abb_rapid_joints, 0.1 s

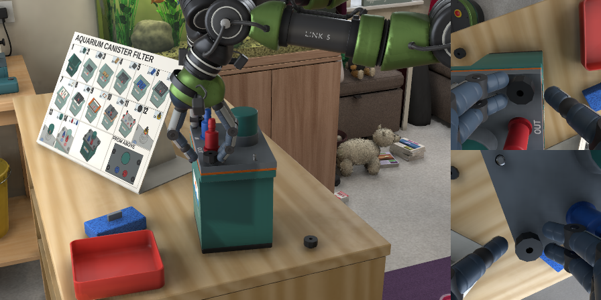R joints -16 43 45 -33 -96 -71, 715 -89 206, 5 11 -99, 4 99 11, 33, tips 0 -26 145, 12 24 146, -12 25 147. L joints -13 30 69 -5 -64 -167, 701 84 210, -11 -4 -99, 99 -4 -11, 34, tips 0 26 146, 12 -24 147, -12 -25 147. Torso joints 845. Base. Camera 666 1128 672, 0 -92 -40, -100 0 -2
T_ROB_R: MoveAbsJ [-16.5,43.2,44.6,-32.9,-95.6,-70.8], vmax, fine, tool0;
T_ROB_R: g_MoveTo 33.0;
T_ROB_R: Set_thumb [0.0,-25.8,145.5];
T_ROB_R: Set_index [11.5,23.8,146.3];
T_ROB_R: Set_middle [-11.5,24.7,146.7];
T_ROB_L: MoveAbsJ [-12.9,29.5,68.7,-4.8,-63.7,-167.5], vmax, fine, tool0;
T_ROB_L: g_MoveTo 33.7;
T_ROB_L: Set_thumb [0.0,26.3,145.6];
T_ROB_L: Set_index [11.5,-24.4,146.6];
T_ROB_L: Set_middle [-11.5,-24.7,146.6];
Set_torso [844.7];
Set_base [0.0,0.0,0.0];

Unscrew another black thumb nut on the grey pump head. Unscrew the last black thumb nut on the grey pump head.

T_ROB_R: MoveAbsJ [-16.5,44.0,43.6,-32.7,-96.1,-69.4], vmax, fine, tool0;
T_ROB_R: g_MoveTo 33.8;
T_ROB_R: Set_thumb [0.0,-26.1,145.5];
T_ROB_R: Set_index [11.5,25.1,146.5];
T_ROB_R: Set_middle [-11.5,25.5,146.0];
T_ROB_L: MoveAbsJ [-12.7,29.3,68.9,-3.5,-63.3,-169.5], vmax, fine, tool0;
T_ROB_L: g_MoveTo 34.3;
T_ROB_L: Set_thumb [0.0,26.3,145.2];
T_ROB_L: Set_index [11.5,-23.9,146.2];
T_ROB_L: Set_middle [-11.5,-24.5,146.8];
Set_base [-0.1,0.1,0.0];
